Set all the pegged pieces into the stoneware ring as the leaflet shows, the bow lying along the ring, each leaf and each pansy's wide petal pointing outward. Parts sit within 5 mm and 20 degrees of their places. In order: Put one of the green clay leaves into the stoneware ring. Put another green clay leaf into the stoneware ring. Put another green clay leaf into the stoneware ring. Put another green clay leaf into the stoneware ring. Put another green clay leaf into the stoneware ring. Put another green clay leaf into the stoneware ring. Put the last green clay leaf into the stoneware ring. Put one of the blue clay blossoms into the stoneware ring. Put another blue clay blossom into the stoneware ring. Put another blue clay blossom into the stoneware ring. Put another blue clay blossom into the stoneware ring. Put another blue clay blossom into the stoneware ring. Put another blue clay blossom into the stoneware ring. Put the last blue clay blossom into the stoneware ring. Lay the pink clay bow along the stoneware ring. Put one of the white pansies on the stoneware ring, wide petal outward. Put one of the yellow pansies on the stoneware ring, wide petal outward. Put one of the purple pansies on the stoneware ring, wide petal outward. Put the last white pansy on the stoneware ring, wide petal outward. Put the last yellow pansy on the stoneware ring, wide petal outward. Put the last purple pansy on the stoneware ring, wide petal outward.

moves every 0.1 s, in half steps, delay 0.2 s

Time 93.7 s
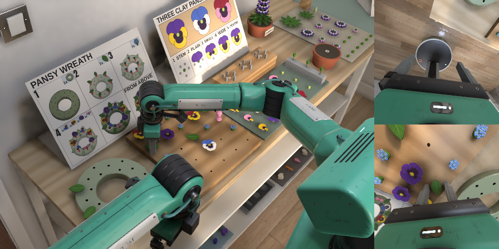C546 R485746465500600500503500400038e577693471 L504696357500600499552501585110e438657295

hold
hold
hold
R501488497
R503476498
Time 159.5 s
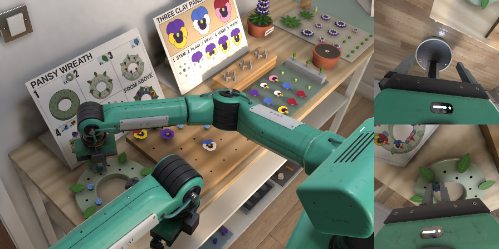C546 R447741437500600500597500526018e539688452 L503696357500600499552501585110e438656295

R502510499
R502510499
R502508499
R502506499
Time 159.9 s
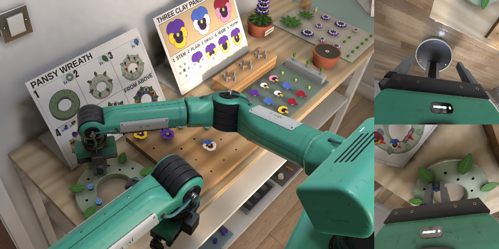C546 R447744437500600500597500526018e539689452 L503696357500600499552501585110e438656295

hold
hold
R502502499500500500514
R502502499500500500511
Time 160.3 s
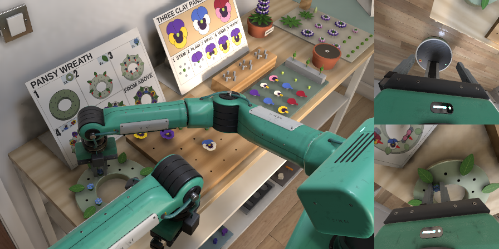C546 R447745437500600500597500526018e539690452 L504696357500600499552501585110e438656295

hold
hold
R502496499
R502482499
R502466499
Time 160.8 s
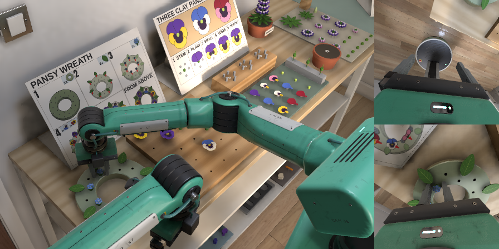C546 R447746437500600500597500526029e539690452 L503696357500600499552501585110e438657295

R510458505e506494506
R524462516500502500504e514492515
R544474534500504500500e537496529
R562484551500506500500
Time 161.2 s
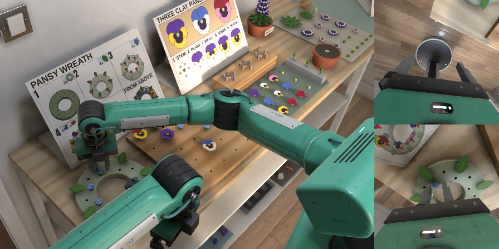C546 R449739438500600500597500526030e540688453 L503696357500600499552501585110e438656295

R577494565500508500500
R590496574500510500500
R595498578499510498500
R595498578499508498500
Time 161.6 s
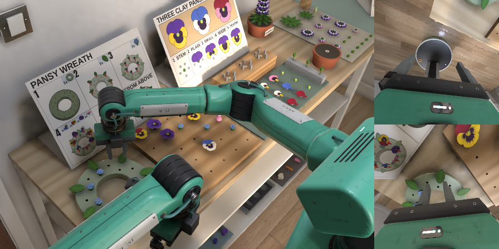C546 R462737449500600501598500521033e551688461 L503696357500600499552501585110e438656295

R593498577500508500500
R595500578500510500500
R595500578500510500500
R595500578500508500500
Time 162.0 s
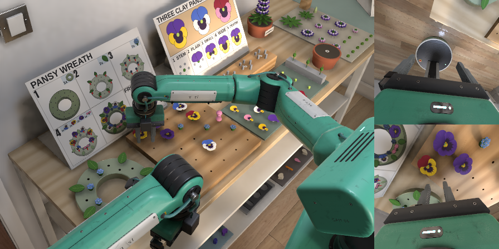C546 R482737466500600500599500515033e572687471 L504696357500600499552501585110e438656294

R584504568499508498500
R571508560499508498500
R551508542
R538506528502502499500
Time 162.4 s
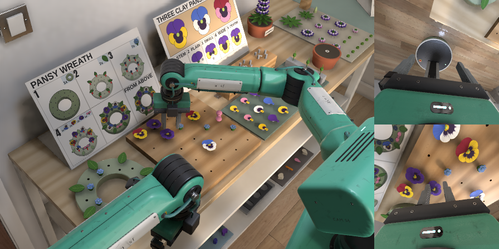C546 R500738482500600500600500508033e591684475 L504696357500600499552501585110e438657294

R520500514
R507498503500502500500
hold
hold
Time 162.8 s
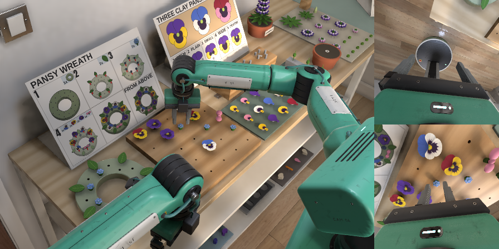C546 R507739488500600500600500507033e599683476 L504696357500600499552501585110e438657294

R501508497
R501518497
R501524497
R501524497
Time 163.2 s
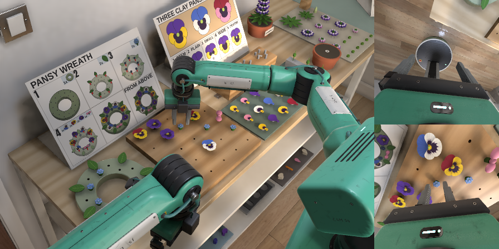C546 R507740488500600500600500506033e599684476 L504696357500600499552501585110e438657294

R501520497
R499512498501500502468
hold
hold
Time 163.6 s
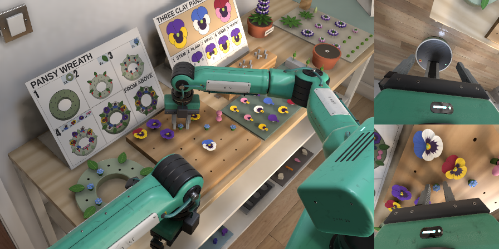C546 R507745488500600500600500506033e599686475 L504696357500600499552501585110e438657294

hold
R501498497
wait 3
R501486497
R502472496
R502458496
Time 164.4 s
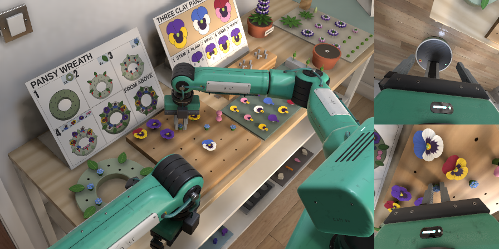C546 R507746488500600500600500506018e599686475 L504696357500600499552501585110e438657294

R500450496
R490450487
R478458476499502498500
R460470457501504497500
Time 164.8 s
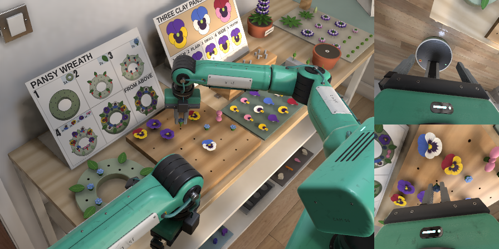C546 R507737487499600500600501506018e599684476 L504696357500600499552501585110e438657294

R441482442502506499500
R427490427500508500500
R420494418500510500500
R417498414500510500500
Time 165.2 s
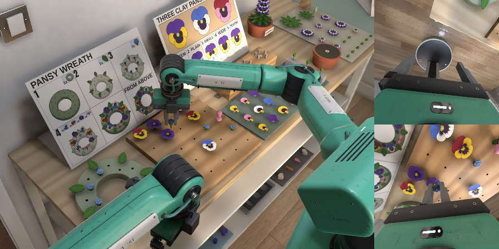C546 R497732478500600500600500503018e591683476 L504696357500600499552501585110e438657294

R415498414501508502500
R415496414501508502500
R416498415501508502500
R426502425500508500500
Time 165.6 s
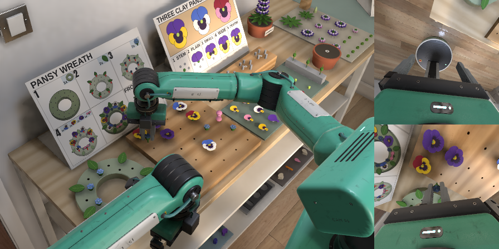C546 R479732461500600500600500496018e573686471 L504696357500600499552501585110e438656295

R437506435498508501500
R456514454
R473524472501502502500
R488526484
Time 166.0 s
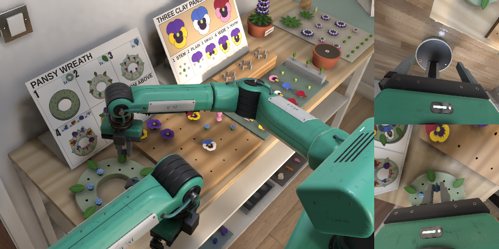C546 R464733446500600500599500490018e556687464 L503696357500600499552501585110e438656295

R495522491
R501512497
hold
R502498499500502500500
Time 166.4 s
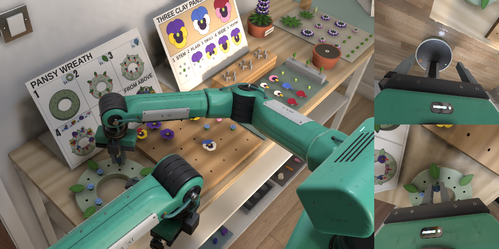C546 R461739443500600500599500490018e552690461 L504696357500600499552501585110e438656295

hold
hold
R501498497
R501500495
R501504490
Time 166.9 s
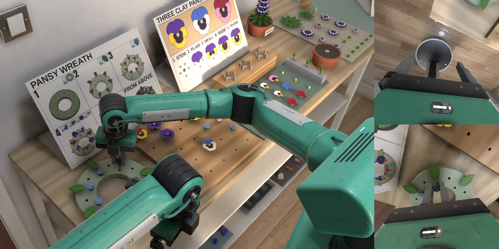C546 R461739443500600500599500489018e552690461 L503696357500600499552501585110e438656295

R501506490
R500508493
R501508497
R502510499
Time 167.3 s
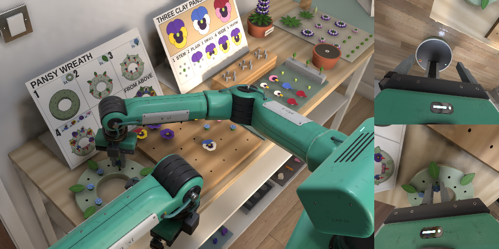C546 R461740442500600500599500489018e552691461 L503696357500600499552501585110e438656295

R502508499
R501510497
R501508497
R501510497
